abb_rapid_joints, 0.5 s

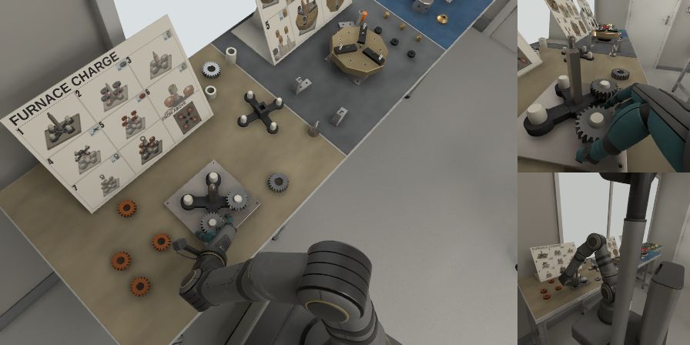R joints 19 26 32 129 98 -66 21, 442 -81 35, 59 -25 -77, -39 -92 0, 48, tips 13 -2 105, 13 80 105, 5 36 62. Torso joints 530. Base. Camera 290 110 912, 14 -39 -91, -83 -55 10
MoveAbsJ [18.5,26.1,32.3,128.8,97.6,-65.9,21.0], vmax, fine, tool0;
g_MoveTo 47.7;
Set_thumb [12.9,-1.9,104.7];
Set_index [12.9,80.4,105.5];
Set_middle [5.2,36.4,61.7];
Set_torso [529.9];
Set_base [0.0,0.0,0.0];

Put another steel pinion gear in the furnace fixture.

MoveAbsJ [25.2,14.6,32.5,131.8,104.7,-60.4,8.4], vmax, fine, tool0;
g_MoveTo 47.5;
Set_index [13.0,80.8,105.4];
Set_middle [5.2,36.6,61.4];
